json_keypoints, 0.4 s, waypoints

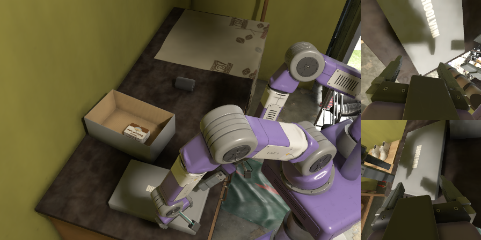R 230 365 89, 13 78 -61, 86 -40 -32, 94. L 147 506 83, 22 -22 -95, 17 -95 26, 94. Camera -306 718 1082, 60 -30 -74, -45 -90 0
{"right": {"points": [213.9, 271.9, 162.4, 181.0, 388.0, 107.0, 279.2, 342.8, 70.9]}, "left": {"points": [121.2, 532.3, 196.7, 157.2, 451.5, 97.5, 137.5, 559.7, 67.7]}}

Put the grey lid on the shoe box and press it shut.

{"right": {"points": [213.1, 272.8, 150.0, 181.2, 389.4, 94.9, 279.0, 343.4, 58.8]}, "left": {"points": [121.5, 532.1, 185.1, 157.5, 451.4, 85.8, 137.6, 559.7, 56.1]}}
